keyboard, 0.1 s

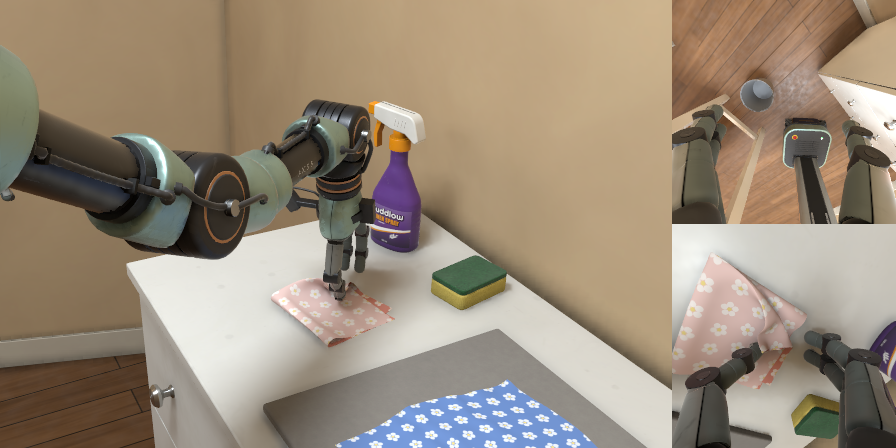R 26 586 992, 8 98 16, 29 -18 94, 44, tips 0 -31 145, 12 30 147, -12 30 147. L -557 525 1141, 0 100 0, 96 0 -28, 126, tips 0 75 145, 12 -74 147, -12 -74 147. Camera 1477, 1 45 89, 100 -2 0

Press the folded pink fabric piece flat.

R> a1 r1 w6 i1
